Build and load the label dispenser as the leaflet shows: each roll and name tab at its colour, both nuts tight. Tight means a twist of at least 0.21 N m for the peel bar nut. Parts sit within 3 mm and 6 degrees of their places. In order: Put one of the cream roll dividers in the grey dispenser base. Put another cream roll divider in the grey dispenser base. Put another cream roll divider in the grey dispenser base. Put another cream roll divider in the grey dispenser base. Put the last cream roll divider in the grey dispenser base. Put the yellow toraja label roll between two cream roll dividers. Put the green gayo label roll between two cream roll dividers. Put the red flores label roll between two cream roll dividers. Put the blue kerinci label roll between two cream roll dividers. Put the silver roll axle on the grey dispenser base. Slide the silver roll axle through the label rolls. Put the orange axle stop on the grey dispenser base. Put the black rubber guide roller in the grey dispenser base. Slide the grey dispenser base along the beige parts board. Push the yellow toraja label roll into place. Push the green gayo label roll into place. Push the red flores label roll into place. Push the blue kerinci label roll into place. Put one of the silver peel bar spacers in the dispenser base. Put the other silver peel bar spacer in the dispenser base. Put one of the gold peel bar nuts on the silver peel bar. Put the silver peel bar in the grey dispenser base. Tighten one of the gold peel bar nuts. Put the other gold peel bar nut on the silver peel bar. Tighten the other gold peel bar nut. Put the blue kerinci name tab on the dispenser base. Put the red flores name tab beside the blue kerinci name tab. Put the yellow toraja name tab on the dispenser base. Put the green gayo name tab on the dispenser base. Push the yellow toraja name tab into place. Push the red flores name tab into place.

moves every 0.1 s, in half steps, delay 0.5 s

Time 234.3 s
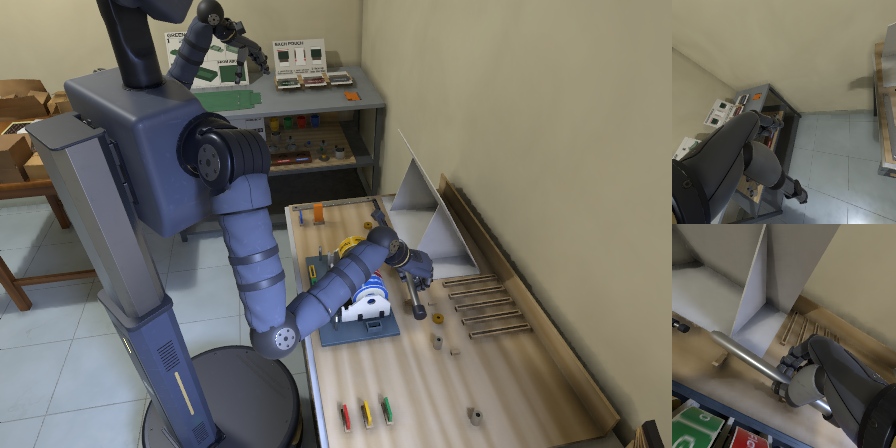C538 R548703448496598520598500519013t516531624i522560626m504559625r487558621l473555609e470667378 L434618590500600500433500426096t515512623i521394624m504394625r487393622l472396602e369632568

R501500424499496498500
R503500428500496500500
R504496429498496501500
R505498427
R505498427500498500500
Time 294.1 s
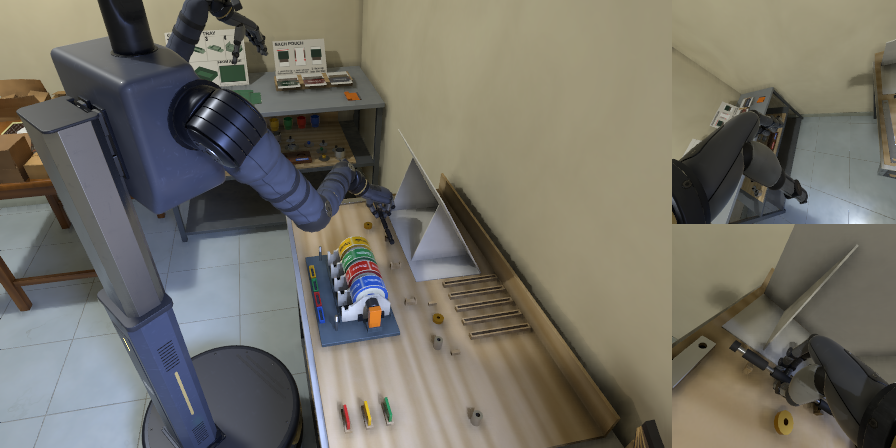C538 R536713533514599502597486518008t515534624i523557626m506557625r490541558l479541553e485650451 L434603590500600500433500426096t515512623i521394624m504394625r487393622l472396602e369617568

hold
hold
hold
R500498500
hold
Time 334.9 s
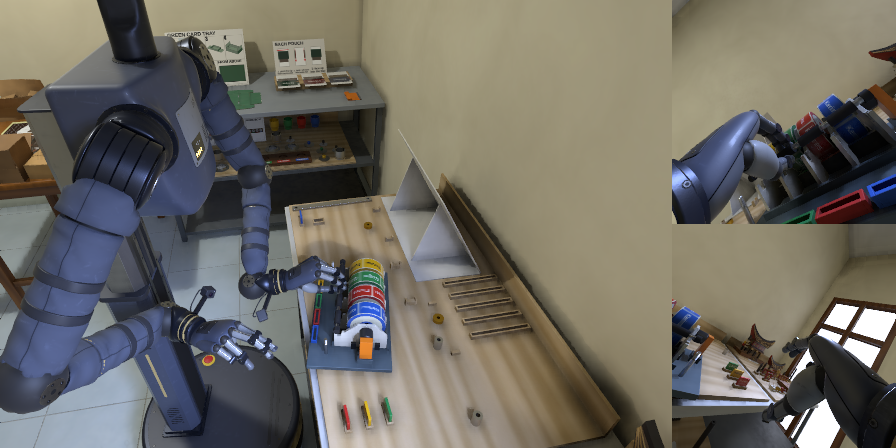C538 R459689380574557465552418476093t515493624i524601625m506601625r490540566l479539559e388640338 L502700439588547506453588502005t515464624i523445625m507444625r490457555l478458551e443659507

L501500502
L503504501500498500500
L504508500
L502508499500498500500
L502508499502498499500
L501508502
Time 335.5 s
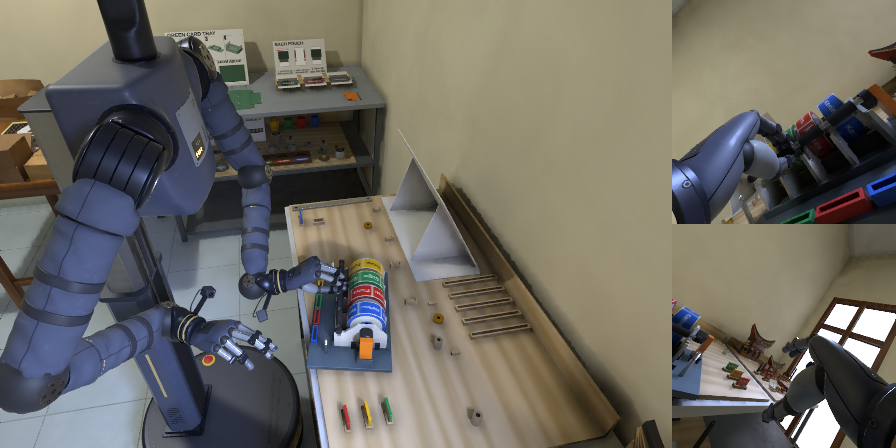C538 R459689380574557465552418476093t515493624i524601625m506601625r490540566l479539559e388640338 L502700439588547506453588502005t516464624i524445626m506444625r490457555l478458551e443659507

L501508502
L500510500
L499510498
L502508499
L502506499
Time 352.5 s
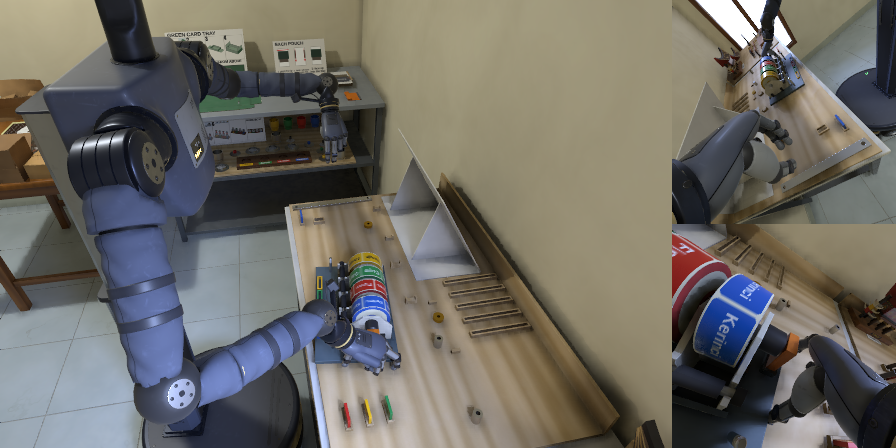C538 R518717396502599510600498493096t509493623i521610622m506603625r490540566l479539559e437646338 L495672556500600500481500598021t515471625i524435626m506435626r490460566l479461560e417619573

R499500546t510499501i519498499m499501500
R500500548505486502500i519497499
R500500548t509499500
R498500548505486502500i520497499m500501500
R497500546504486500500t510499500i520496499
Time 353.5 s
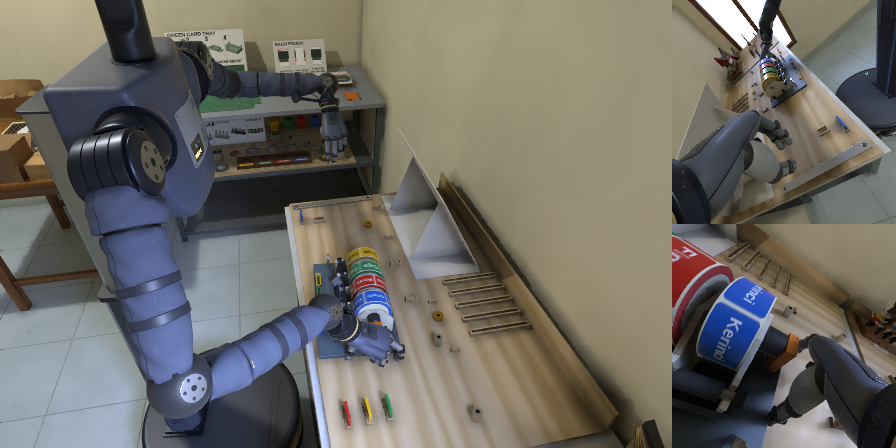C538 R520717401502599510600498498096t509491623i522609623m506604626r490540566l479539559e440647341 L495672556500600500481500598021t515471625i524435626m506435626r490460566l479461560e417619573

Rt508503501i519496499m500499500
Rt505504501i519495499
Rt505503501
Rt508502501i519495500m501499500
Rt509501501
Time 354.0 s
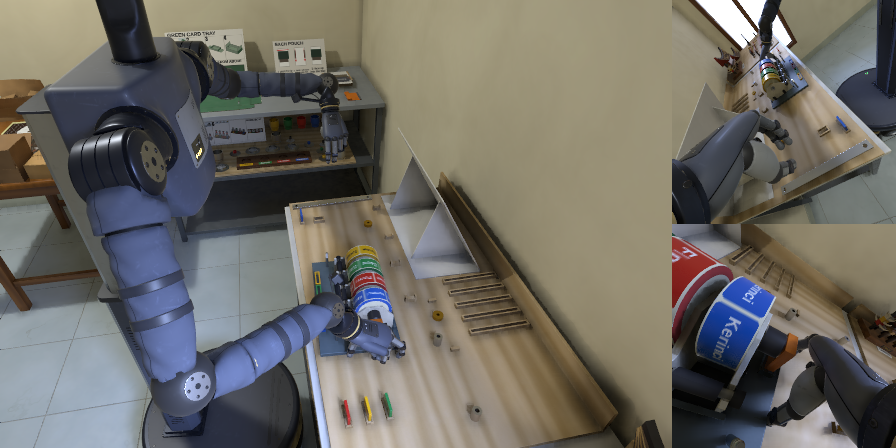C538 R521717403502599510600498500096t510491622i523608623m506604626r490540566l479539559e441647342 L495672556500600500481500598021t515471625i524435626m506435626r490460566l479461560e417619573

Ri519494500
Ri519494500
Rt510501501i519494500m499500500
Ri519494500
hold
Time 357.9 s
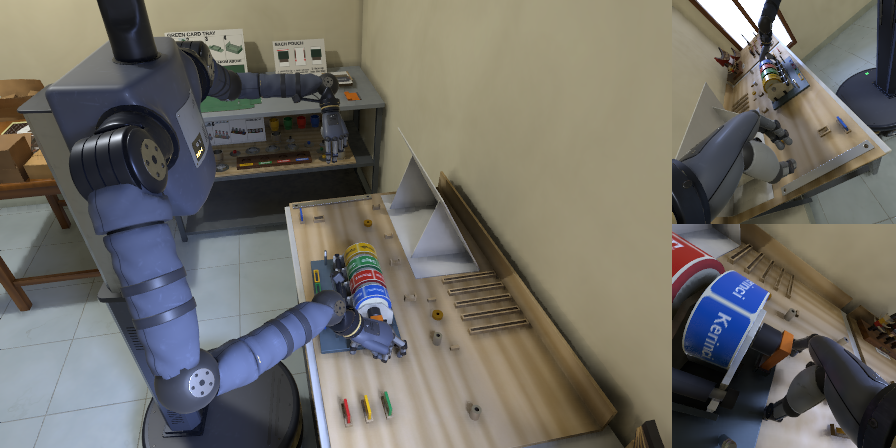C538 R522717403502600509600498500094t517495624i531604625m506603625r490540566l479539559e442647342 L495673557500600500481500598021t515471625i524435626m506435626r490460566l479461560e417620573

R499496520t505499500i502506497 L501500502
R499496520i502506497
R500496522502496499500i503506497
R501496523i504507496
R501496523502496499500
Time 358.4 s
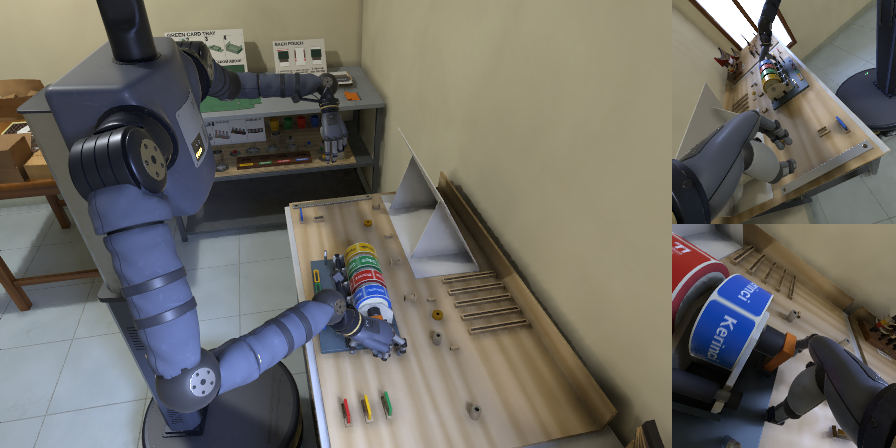C538 R522717404502600509600498501094t513495623i526605624m506603625r490540566l479539559e443648343 L495673557500600500481500598021t515471625i524435626m506435626r490460566l479461560e416620573

R501496523i506507496
R500496526503494501500i507507496
R501496528t509500501i508507496
R501496530i508507496
R502494532i508507496
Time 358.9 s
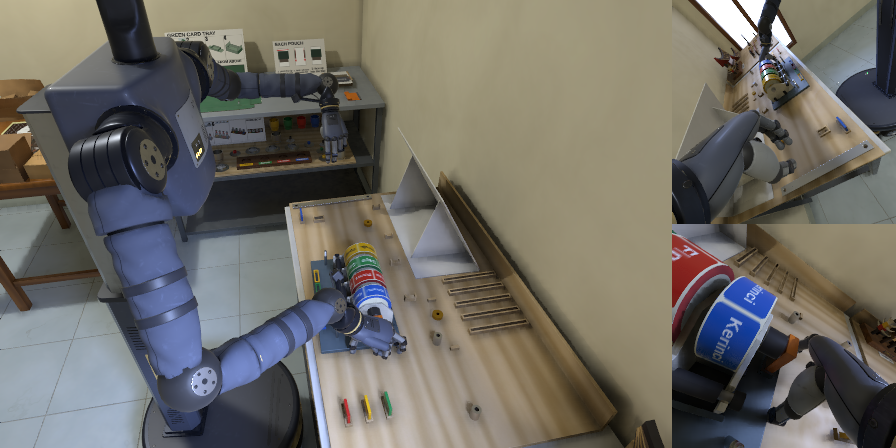C538 R522717405502600509600498503095t511494623i522605624m506603625r490540566l479539559e443648343 L495672557500600500481500598021t515471625i524435626m506435626r490460566l479461560e417620573

R501494530504494498500i509508496
Ri510508496
Ri511508496
Rt511500501i512508496
hold
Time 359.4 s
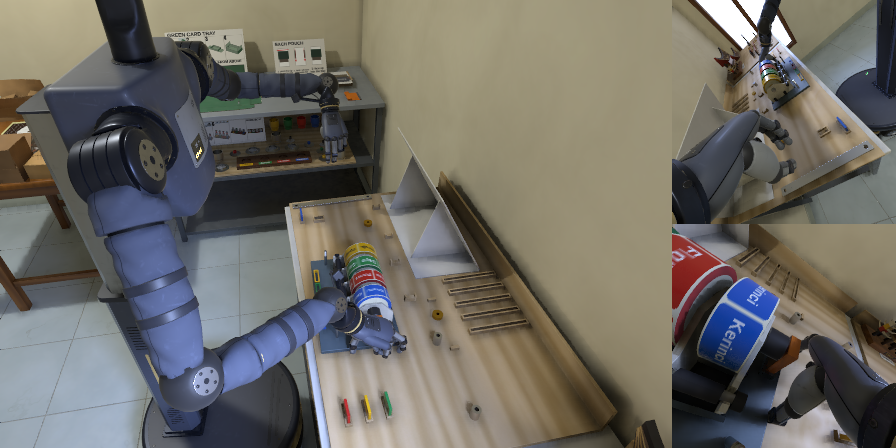C538 R522717406501600508600498504096t510494623i520606624m506603625r490540566l479539559e444648344 L495672556500600500481500598021t515471625i524435626m506435626r490460566l479461560e417620573

Ri513508496
Ri514508496
hold
R500494532t511500500i515508495
R501494534508494499500t511500500i516508495
R500492537511492500500i516508495
R501492539511492500500t511501501i517507496
R499492539511492500500i517505496
R497490540510492498500i517505496
R497490540510492498500i517504496m501501500
R498490542508490499500i516503497
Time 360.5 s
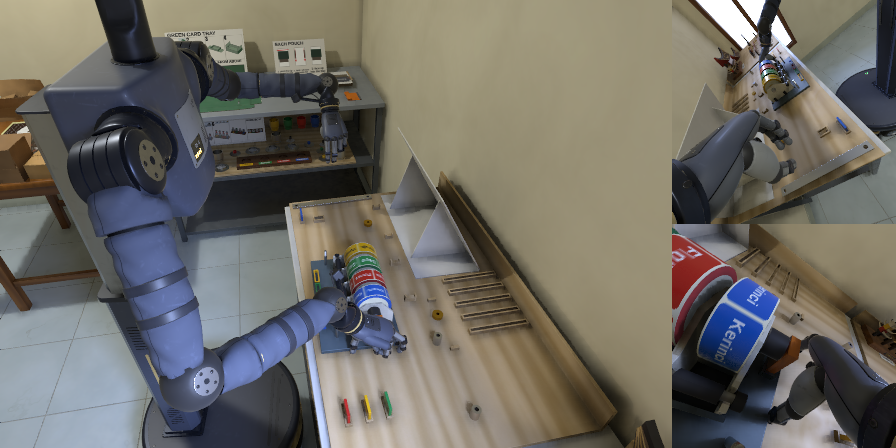C538 R522717406501600509600498504096t510494623i521607624m506603625r490540566l479539559e444648344 L495672556500600500481500598021t515471625i524435626m506435626r490460566l479461560e417620573

R496490543i516502497
R494492544i516501497
R493492542506490498500i515500498
R493492540
R492492538i515499498
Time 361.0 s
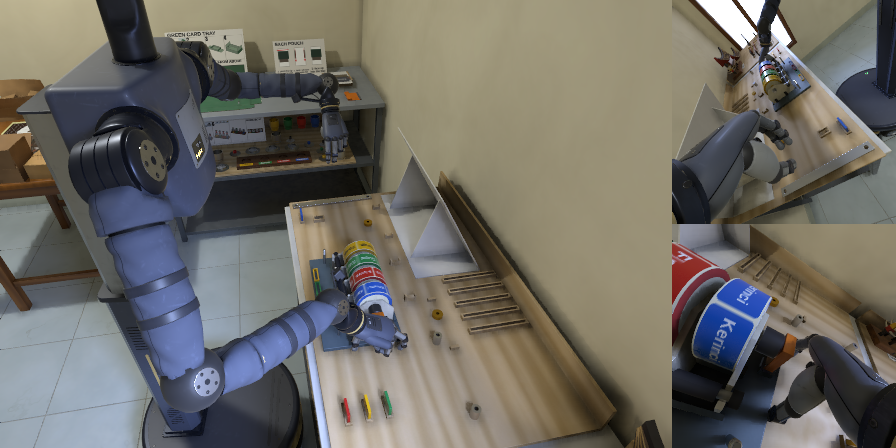C538 R523716408501599514600499505096t510496624i524609623m506604625r490540566l479539559e444648344 L495672556500600500481500598021t515471625i524435626m506435626r490460566l479461560e417620573

R490494539506490498500i514499499
R490494539i514498499
Ri514498499
Ri514497499
Ri514497499
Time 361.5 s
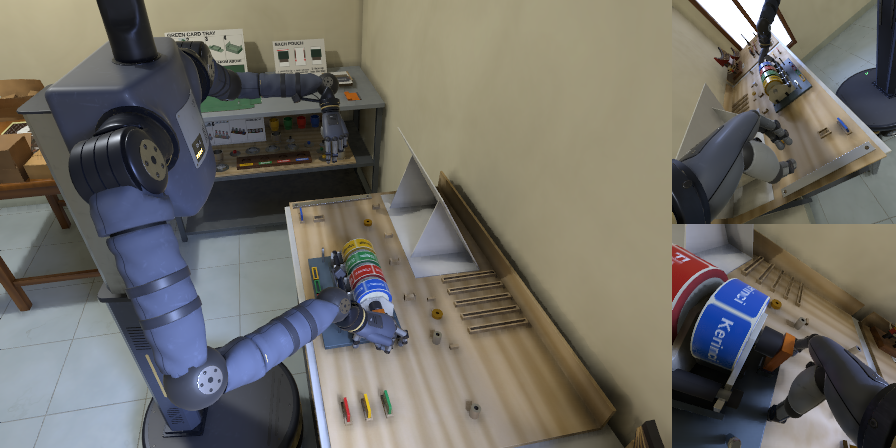C538 R523716410501599515600498506096t511496624i525610623m507604625r490540566l479539559e445648345 L495672556500600500481500598021t515471625i524435626m506435626r490460566l479461560e417620573

Ri513496500
R490494534i513496500
R491494532i513496500
R492494527i513496500
R492494523i513495500
R493494516t510499500i512495500
R494492511
R495488509503492501500
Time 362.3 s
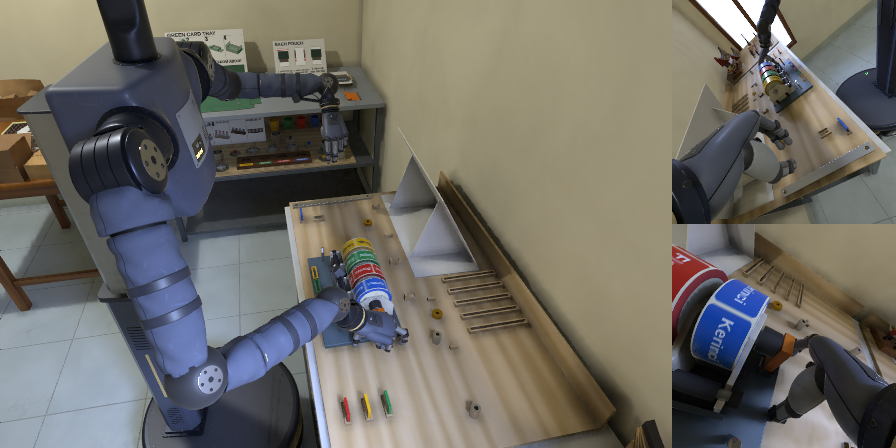C538 R523716410501599515600498507096t511496624i524609623m507604625r490540566l479539559e445648345 L495672556500600500481500598021t515471625i524435626m506435626r490460566l479461560e417620573

R494480507503490501500i509497500
R496472502502490504500t506500500i506499499 L501500502
R504458494500492504500i495503499e521470472
R507446491496492502500t499497500i491504499
R502440495494492500500t495496500m500499500 L501500497
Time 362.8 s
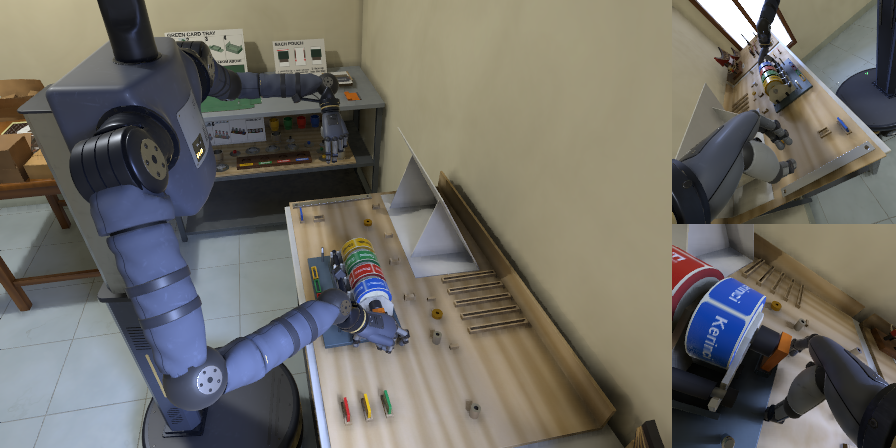C538 R524716409501599516600497508095t515495624i527607624m507604625r490540566l479539559e445647344 L495673557500600500481500598021t515471625i524435626m506435626r490460566l479461560e416620573

R495432504490494502500t495496500i494504499
R493424514487494499500
R493424520486494497500i498503499
R494428526487494499500 L499500503
R492436533491496499500
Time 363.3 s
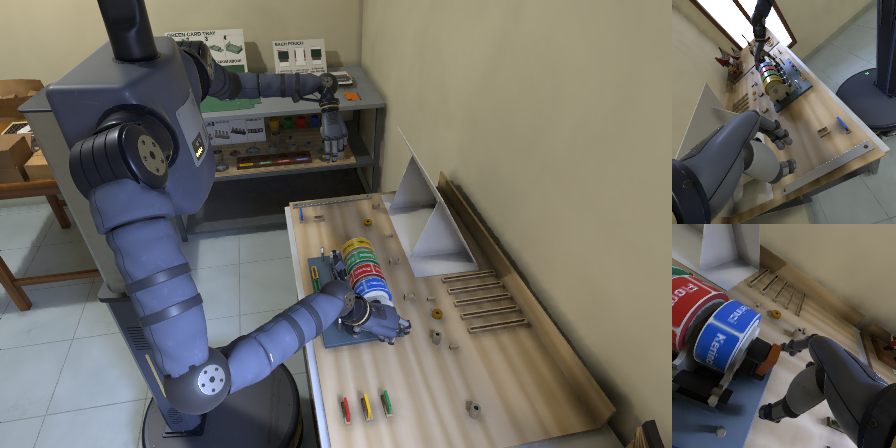C538 R524707409499599515599499515093t520494624i530600626m507604625r490540566l479539559e448642338 L495673557500600500481500598021t515471625i524435626m506435626r490460566l479461560e416620573

R486450545496498500500e531502524 L498500501
R483464544
R487476536
R492486523
hold
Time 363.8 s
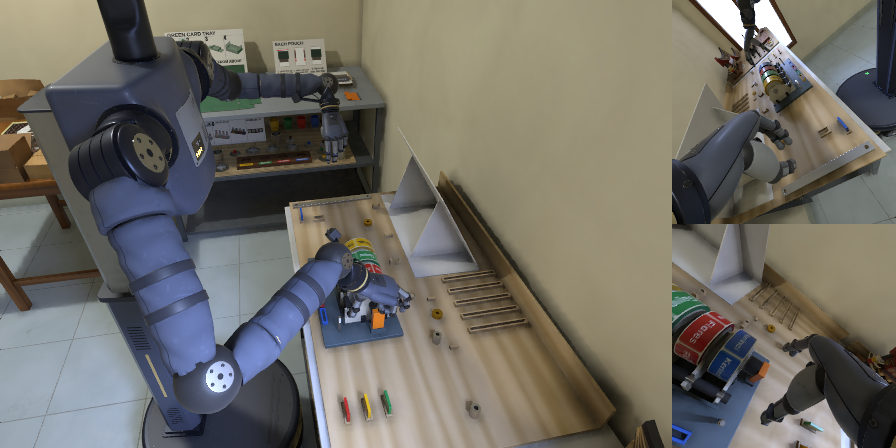C538 R522688412499600504598500520096t515490624i524603625m507603625r490540566l479539559e454638337 L495673557500600500481500598021t515471625i524435626m506435626r490460566l479461560e417620573

hold
R500500500
R500500500
hold
hold
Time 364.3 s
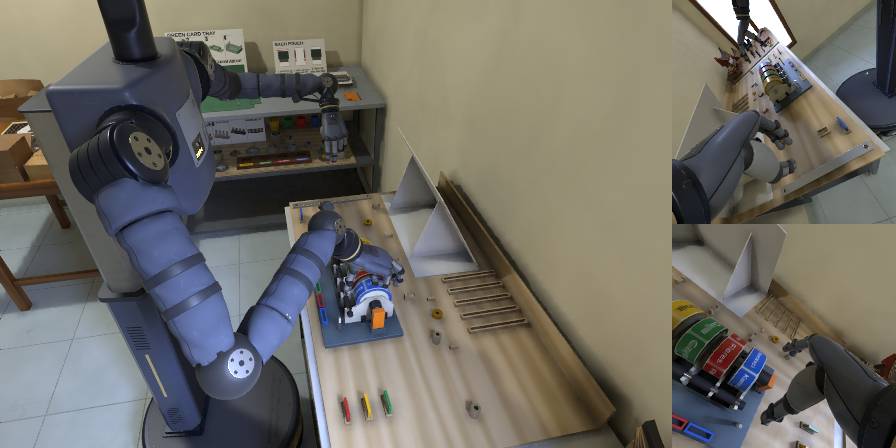C538 R519678422499600502598500521096t515490624i524603625m507603625r490540566l479539559e459640343 L495673557500600500481500598021t515471625i524435626m506435626r490460566l479461560e417620573

hold
Rt500499500i498501500m499488500
Ri495502499m498458487
Rt500498500i493502499m499447467
Ri494502499m501457456
Ri496502499m502481467
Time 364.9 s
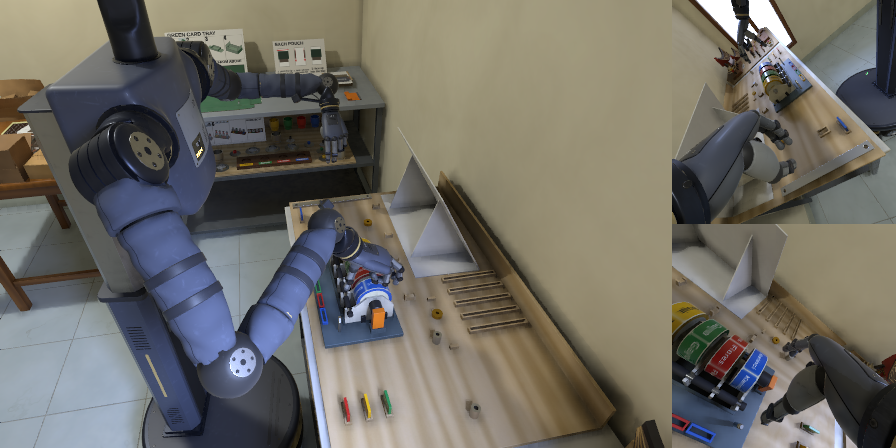C538 R519678422499600502598500521096t515490624i524603625m507603625r490540566l479539559e460640343 L495673557500600500481500598021t515471625i524435626m506435626r490460566l479461560e417620573

hold
Rm500498493
Rm500500495
R500502506t500511501i500493501
R501504519t500517502i500489502
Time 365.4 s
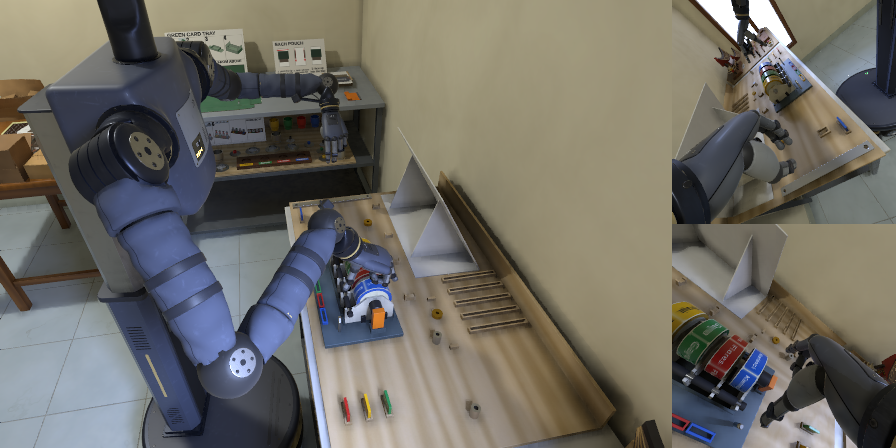C538 R519678422499600502598500521072t515488623i516605624m506546587r490540566l479539559e460640343 L495673557500600500481500598021t515471625i524435626m506435626r490460566l479461560e417620573

R498506538498500501500t500516501i500488501
R496506560498502501500t500513500i500487500
R496506575t500512500i500489500
R497510581499502498500t500514500i500488500
R497512581497502499500t500512500i500488500
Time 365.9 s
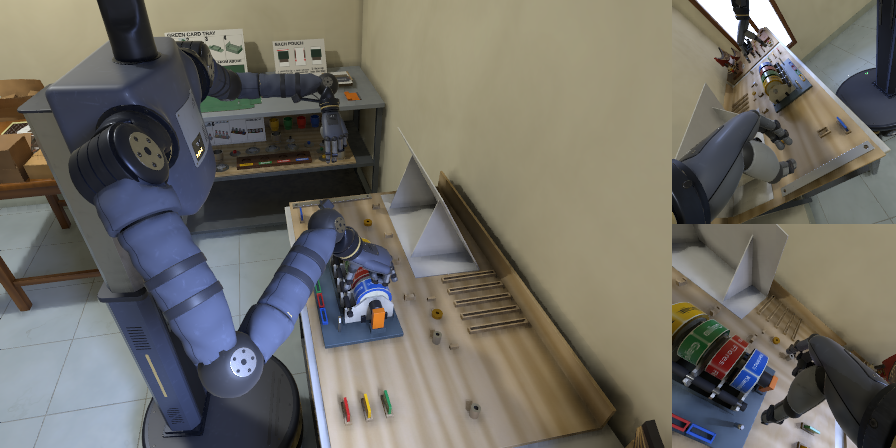C538 R519679423499600502598500521063t515494624i515601625m506544575r490540566l479539559e460640344 L495673557500600500481500598021t515471625i524435626m506435626r490460566l479461560e417620573

R496510580497502499500t500510500i500488500e520514574
R495508573499502498500t500508500i500488500
R497510566t500509500i500488500
R497510557500502500500t500510500i500487500
R497510545t500503500i500495500
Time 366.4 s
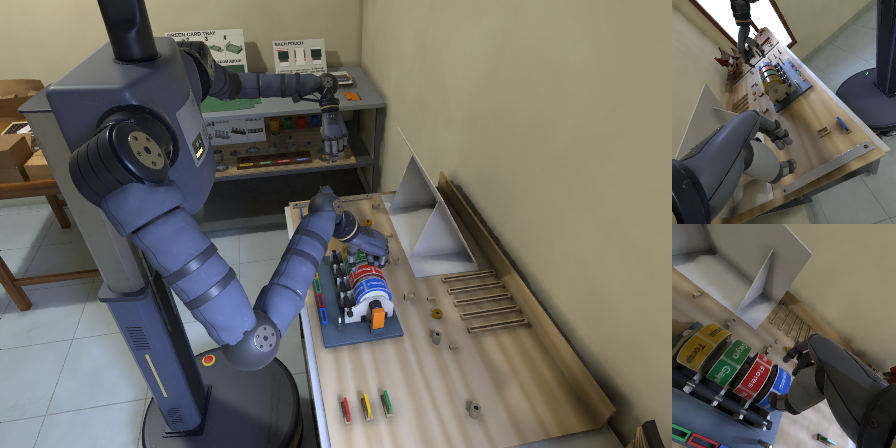C538 R518681441499600501598501520031t515517625i515581626m506544575r490540566l479539559e464646358 L495673557500600500481500598021t515471625i524435626m506435626r490460566l479461560e417620573

R494512533t500507498i501492498m500500499r500500499l500500499
R495514526t500504500i501496500m499500500r500500501l500500501
R497512519t500506498i501493498m500500499r500500499l500500499
R498510516t500499501i500500501m500500501r500500501l500500501
R499506509t500502499i500498499m501500500e505498507
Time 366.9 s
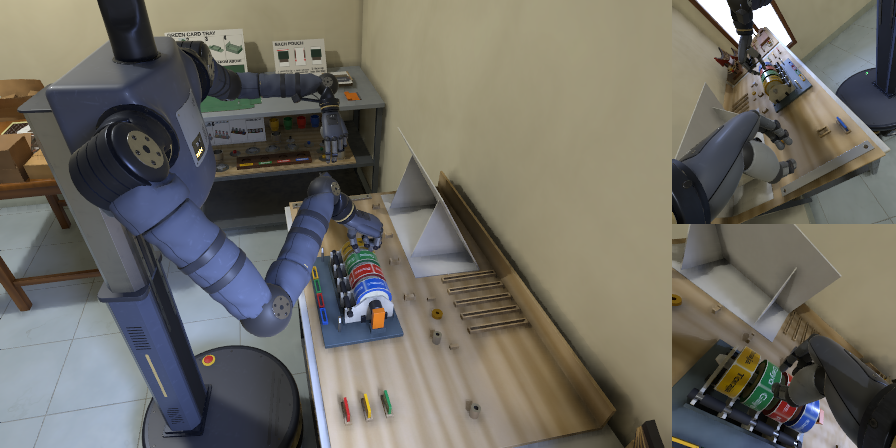C538 R517684459499600500598501518007t515531625i515562626m506544575r490540566l479539559e467649377 L495673557500600500481500598021t515471625i524435626m506435626r490460566l479461560e417620573

Rt501508498i501492498m500500498r500501498l500500498
R500500500t500501500i500499500m499500500r500501500l501500500
Rt500504499i500496499m500500499r500500499l500500499
Rt499496502i499506502m500500501r500499501l500500501
Ri499505501
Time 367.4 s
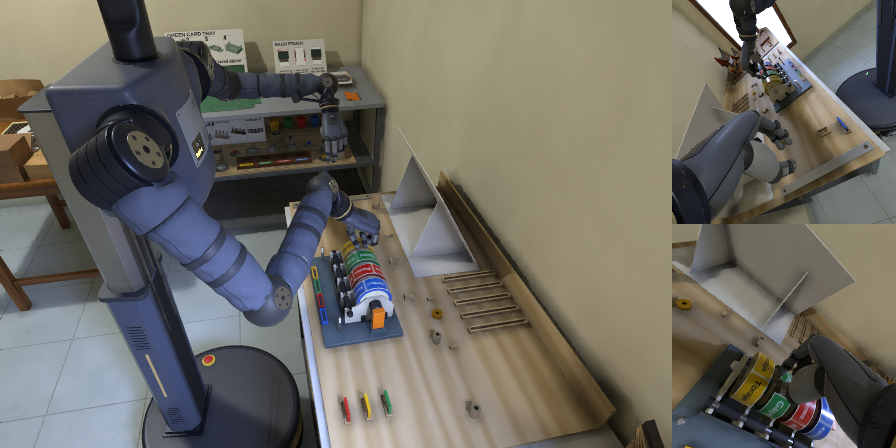C538 R516687464499600500598500518000t515535624i516557625m506544574r490540566l479539559e467650383 L495673557500600500481500598021t515471625i524435626m506435626r490460566l479461560e417620573

Rr500500501
Rt500499500
hold
R499502498500502500500
R497508499500506500500
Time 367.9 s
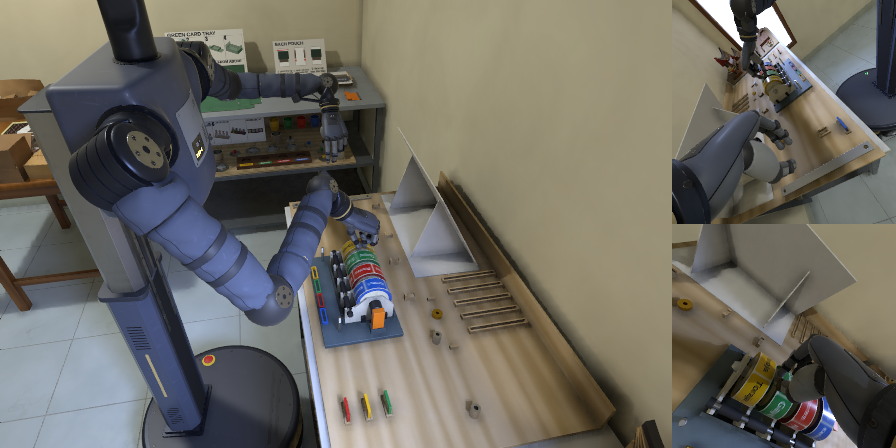C538 R516687465500600500598500518000t515537624i516555625m506544574r490540565l479539559e468649383 L495673557500600500481500598021t515471625i524435626m506435626r490460566l479461560e417620573

R496512500500508500500
R496510502500508500500
R496508502500506500500
R498506501500504500500
R501506502
R502502504
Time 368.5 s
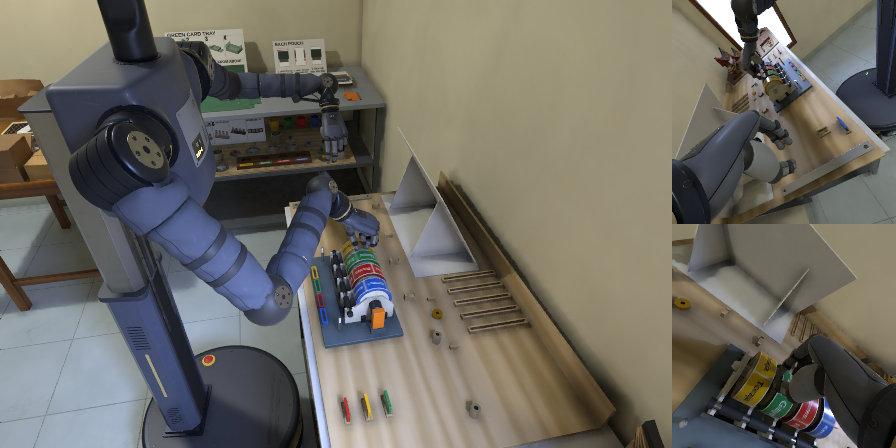C538 R516688465500600500599500515000t515535624i516558625m506544574r490540566l479539559e467650384 L495673557500600500481500598021t515471625i524435626m506435626r490460566l479461560e417620573

R500500504
hold
R499500503
R499500503
R499500503t501501500
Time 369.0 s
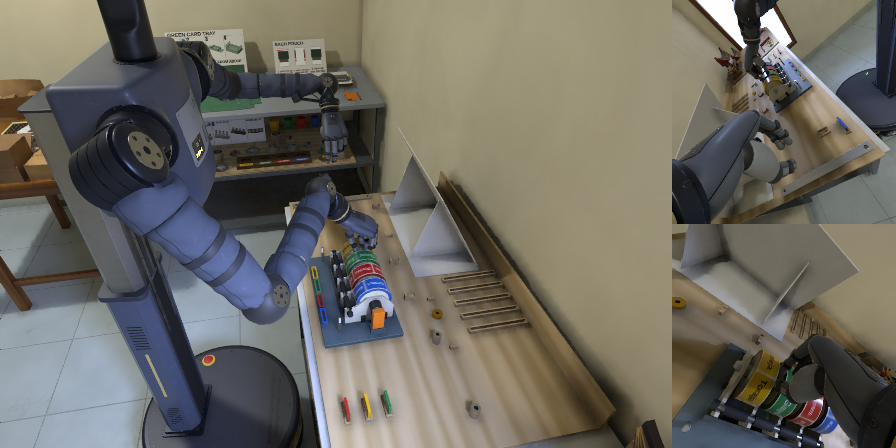C538 R516690465499600500599501511000t515535624i516558625m506544574r490540566l479539559e466651385 L495673557500600500481500598021t515471625i524435626m506435626r490460566l479461560e417620573

hold
hold
hold
hold
R499500503
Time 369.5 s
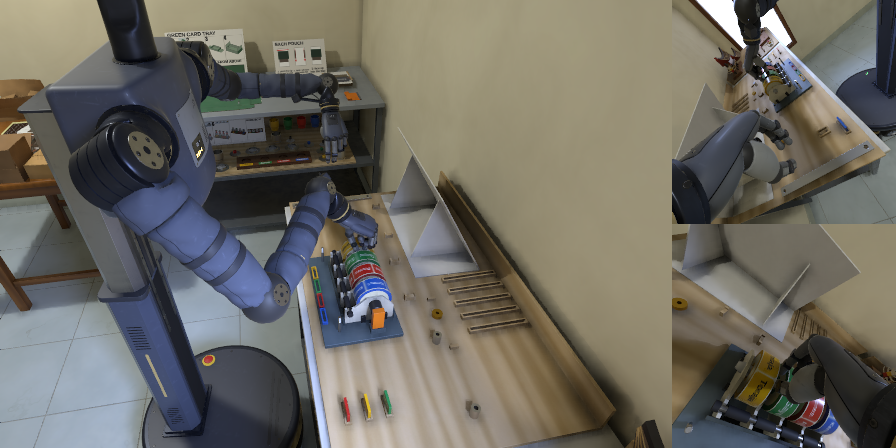C538 R516690466500600500599500511000t515535624i516558625m506544574r490540566l479539559e466651386 L495673557500600500481500598021t515471625i524435626m506435626r490460566l479461560e417620573

hold
R500498500t501500500
R501496497
R500490496
R500482494t500499500
R503478490
R505482474t499500500
R507488458
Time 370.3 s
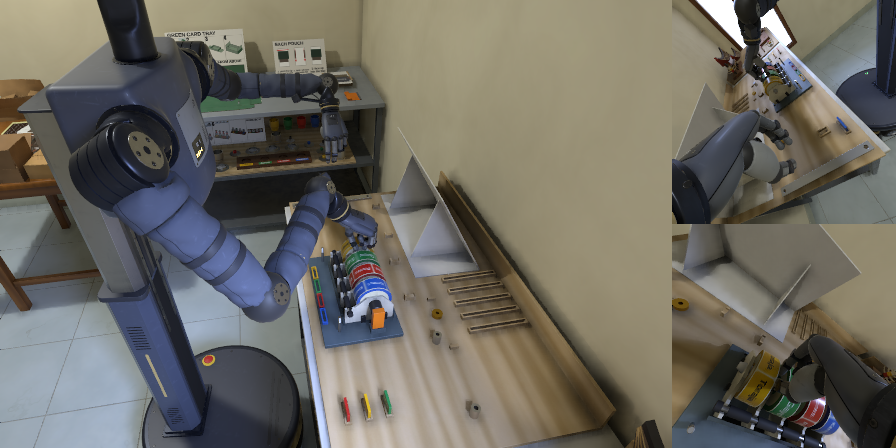C538 R515690466499600500599501511000t515536624i516558625m506544574r490540566l479539559e466651386 L495673557500600500481500598021t515471625i524435626m506435626r490460566l479461560e417620573

R508496447e500494452
R510500446
R508504462
R502510480
R500514494
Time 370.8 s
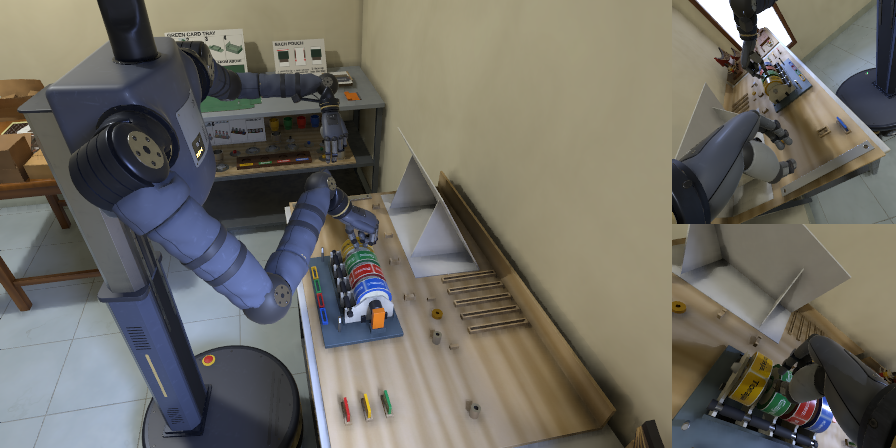C538 R516686463500600500599500512001t515535624i516558625m506544574r490540566l479539559e467650384 L495673557500600500481500598021t515471625i524435626m506435626r490460566l479461560e417620573

R499516498
R500514500
R500512500
R500512500t501500500
R498508501
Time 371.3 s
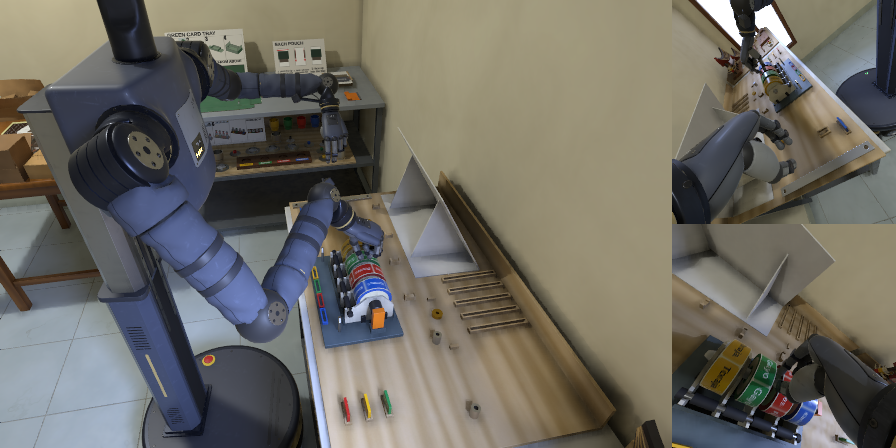C538 R518686453499600500599500512000t515536624i516558625m506544574r490540566l479539559e466649374 L495673557500600500481500598021t515471625i524435626m506435626r490460566l479461560e417620573

hold
R499498503
R502498504
R502500504t501499500
R500500504
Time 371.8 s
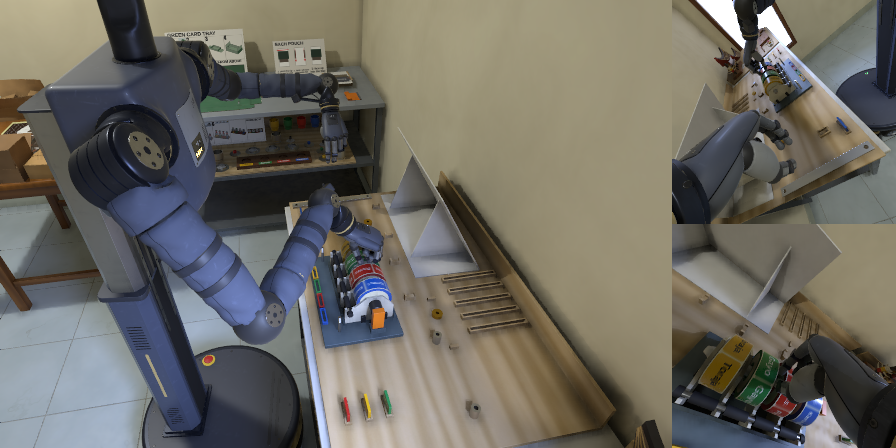C538 R518690452499600500599501511000t514536624i516558625m506544574r490540566l479539559e465650374 L495673557500600500481500598021t515471625i524435626m506435626r490460566l479461560e417620573

hold
hold
hold
R501496497t500501500
R502492495
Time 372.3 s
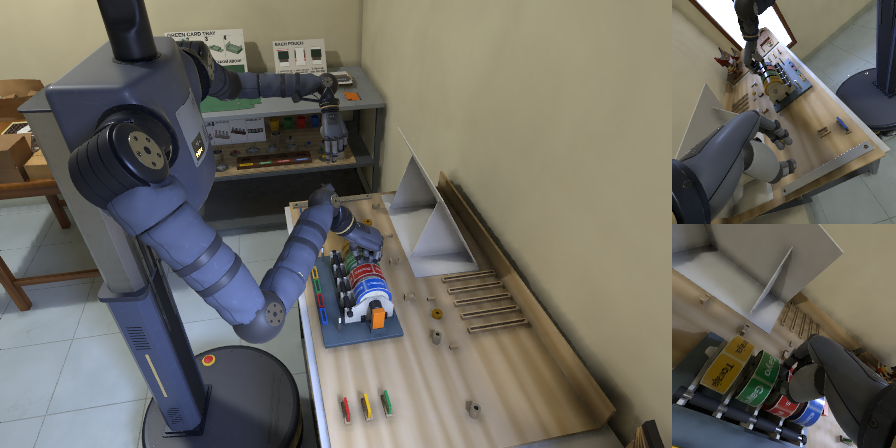C538 R518690453499600500599501511000t515536624i516558625m506544574r490540566l479539559e465650375 L495673557500600500481500598021t515471625i524435626m506435626r490460566l479461560e417620573

R502482495
R501476491
R504480477
R505488459e502490462
R508496447
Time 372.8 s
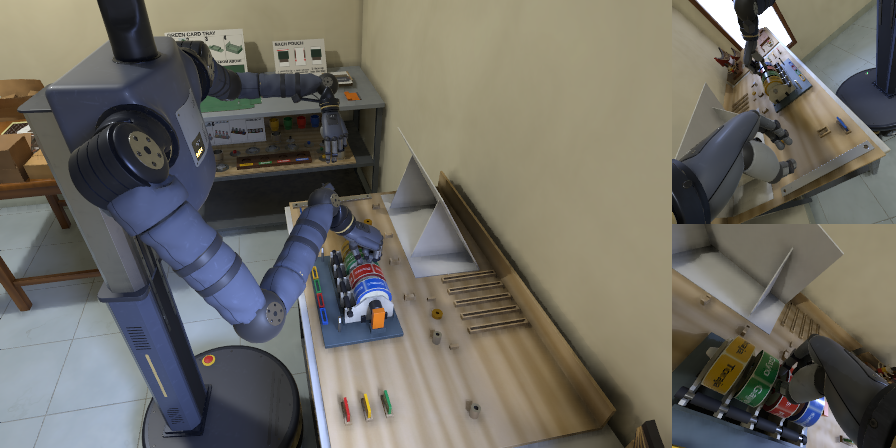C538 R518689453500600500599500511000t515535624i516558625m506544574r490540566l479539559e465650375 L495673557500600500481500598021t515471625i524435626m506435626r490460566l479461560e417620573

R512500445
R509504459
R504508479
R500514494
R500516500
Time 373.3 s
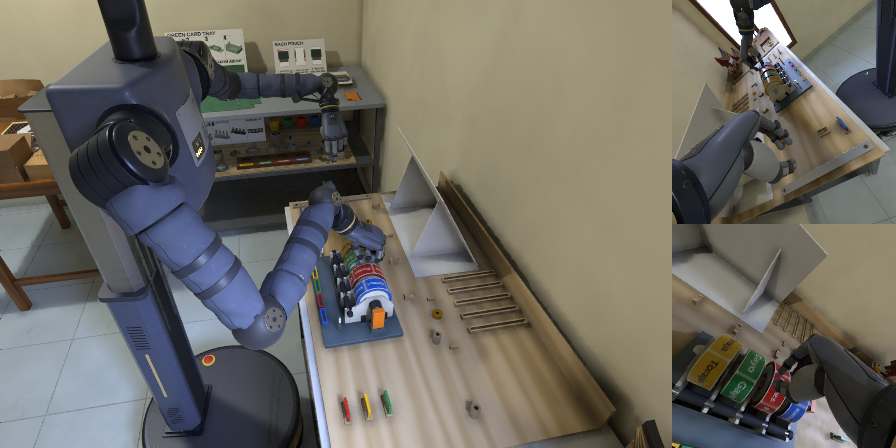C538 R519685447500600500599500511000t515536624i516558625m506544574r490540566l479539559e465649370 L495673557500600500481500598021t515471625i524435626m506435626r490460566l479461560e417620573

R501514502
R500510500
R498510501
R498508501
Rt501499500
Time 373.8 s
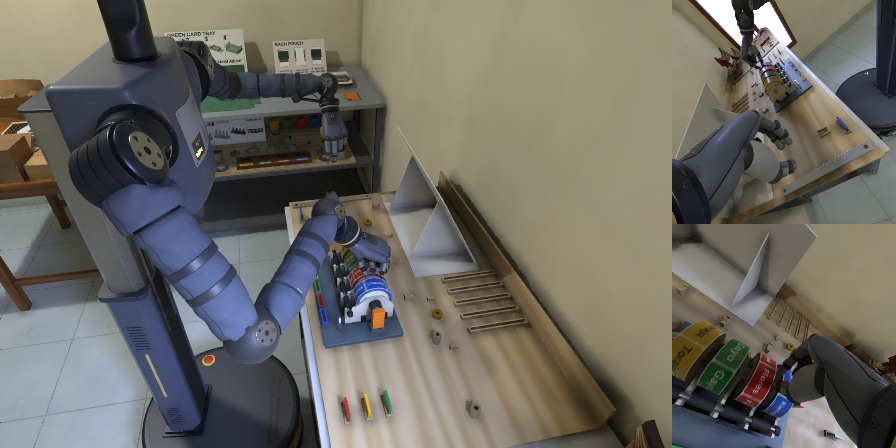C538 R520687440499600500599501512000t515536624i516558625m506544574r490540566l479539559e463648363 L495673557500600500481500598021t515471625i524435626m506435626r490460566l479461560e417620573

R499500503
R499500503
R499500503
R499500503
R499500503
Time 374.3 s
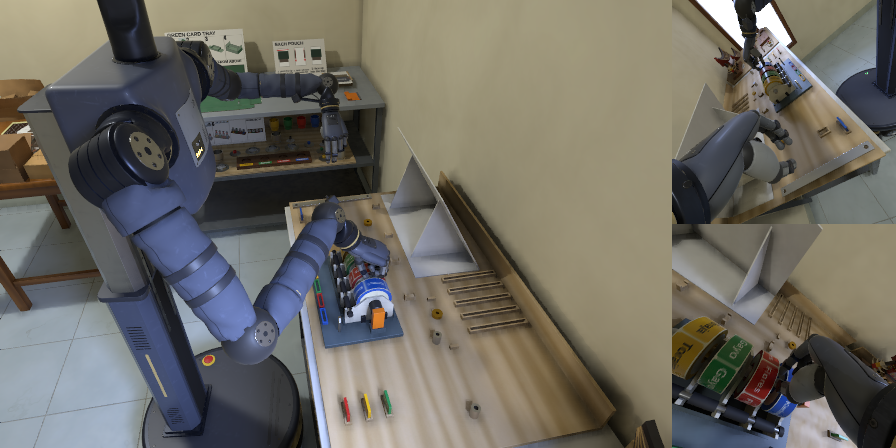C538 R520690440499600500599501511000t515536624i516558625m506544574r490540566l479539559e463648363 L495673557500600500481500598021t515471625i524435626m506435626r490460566l479461560e417620573

hold
hold
R502496499
R503490497t500501500
R502482495
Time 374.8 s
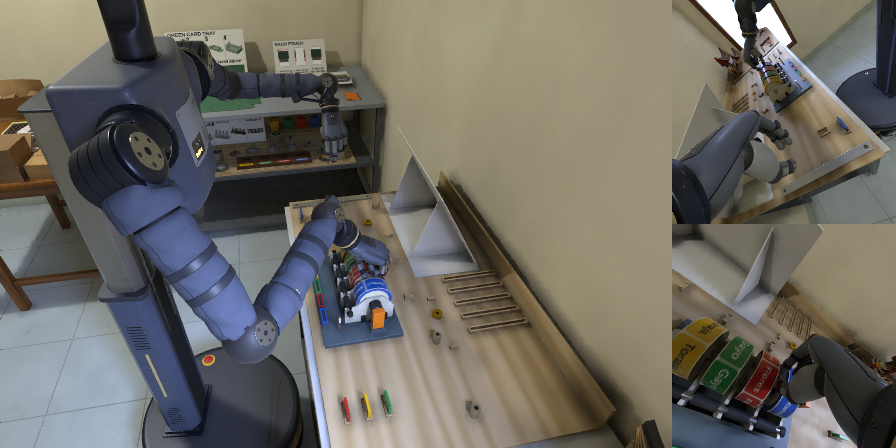C538 R520690441499600500599500511001t515535624i516558625m506544574r490540566l479539559e463649364 L495673557500600500481500598021t515471625i524435626m506435626r490460566l479461560e417620573

R501478491
R503482475
R506490456e499486460
R508496445
R510498444
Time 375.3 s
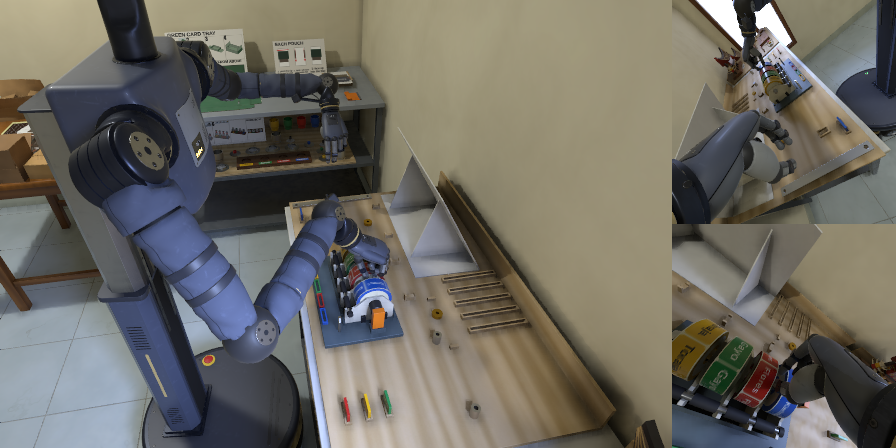C538 R520689440499600500599501511000t515535624i516558625m506544574r490540566l479539559e463648364 L495673557500600500481500598021t515471625i524435626m506435626r490460566l479461560e417620573

R506502461
R503506481
R502512495
R501514497
R500514500
